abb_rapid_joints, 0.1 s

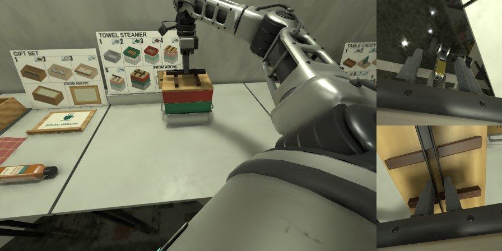R joints 105 51 -94 64 -85 101 138, 525 -396 241, 0 0 -100, 82 -57 0, 17. L joints 105 70 -84 126 -74 103 -108, 330 265 232, 0 0 -100, 23 -97 0, 55. Torso joints 434. Base. Head -40 46. Camera 102 -52 458, 53 -45 -72, -64 -77 0
T_ROB_R: MoveAbsJ [105.4,51.0,-93.9,63.9,-84.8,101.4,137.8], vmax, fine, tool0;
T_ROB_R: g_MoveTo 17.1;
T_ROB_L: MoveAbsJ [105.2,69.6,-84.2,126.1,-73.6,102.7,-108.4], vmax, fine, tool0;
T_ROB_L: g_MoveTo 55.0;
Set_torso [433.9];
Set_base [0.0,0.0,0.0];
Set_head [-40.0,45.9];

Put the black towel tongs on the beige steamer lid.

T_ROB_R: MoveAbsJ [105.0,51.1,-93.9,64.2,-84.8,100.9,138.0], vmax, fine, tool0;
T_ROB_R: g_MoveTo 11.2;
